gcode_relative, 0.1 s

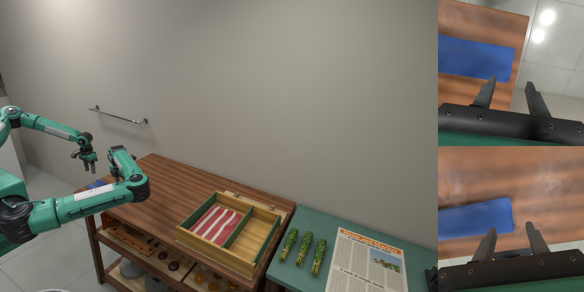R 598 -115 94, 0 0 -100, 0 -100 0, 50. L 599 161 98, 0 0 -100, 0 100 0, 50. Base. Camera -193 -1162 912, 80 44 -41, 50 -86 5

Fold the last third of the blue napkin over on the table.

T1 G91 G1 X0.0 Y0.1 Z-1.4
T2 G91 G1 X0.0 Y-0.5 Z-1.4
